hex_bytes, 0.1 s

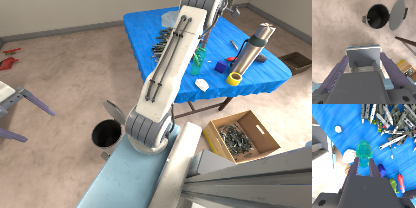R 257 379 632, 0 100 0, 46 0 89, 24. L -346 336 149, 0 100 0, 46 0 89, 80. Camera 1333, 0 84 55, 100 0 0

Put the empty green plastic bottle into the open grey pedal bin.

7FD7FC78A800800800FF1800800800800800800000
